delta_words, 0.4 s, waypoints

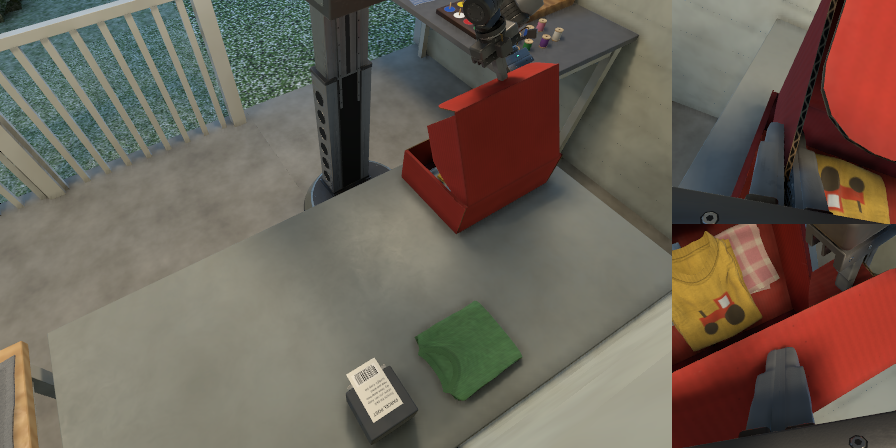R 409 640 919, 44 90 -4, 80 -38 46, 0. L 534 741 975, 50 51 -70, -79 -8 -61, 3. Base. Camera 1777, -4 82 58, 100 5 0

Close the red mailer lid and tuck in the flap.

R down 1 near 1 tipaway 0 open 3 L right 1 tipleft 1 open 38 B500500500
